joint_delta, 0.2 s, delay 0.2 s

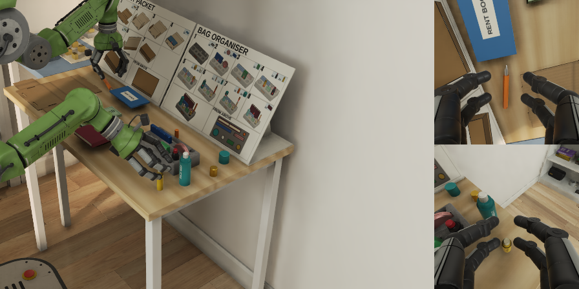R joints -19 -47 45 105 113 88 -59, 436 -245 72, 61 -46 -64, -60 -80 0, 20, tips 18 -18 147, 18 18 147, -18 18 147, -18 -18 147. L joints 17 20 27 66 119 149 93, 558 342 71, 0 -1 -100, -99 15 0, 45, tips 18 30 146, 18 -30 146, -18 -31 147, -18 30 147. Torso joints 637. Base. Camera -134 -1261 878, 50 69 -53, 83 -56 6

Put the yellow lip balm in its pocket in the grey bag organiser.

R500502498497501497502483t500509500i500491500m500491500r500509500 L500500500500500500500501t500500500i500500500m500500500r500501500 B500500500
